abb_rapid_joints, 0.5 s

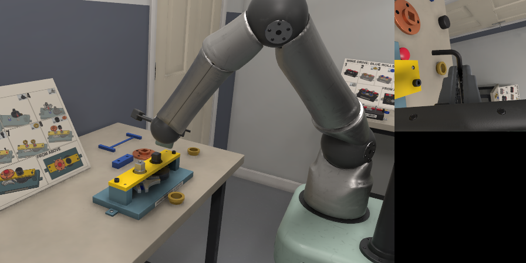R joints -62 42 -48 123 -68 46 68, 522 -32 1026, 42 -86 -30, -6 -36 93, 6. Torso joints 544. Camera 52 833 1360, 38 -86 -33, -90 -43 8
MoveAbsJ [-62.2,42.3,-48.5,122.9,-68.0,46.2,67.8], vmax, fine, tool0;
g_MoveTo 5.9;
Set_torso [544.3];

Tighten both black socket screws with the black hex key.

MoveAbsJ [-53.6,38.5,-41.2,111.9,-49.6,50.3,57.9], vmax, fine, tool0;
g_MoveTo 0.0;
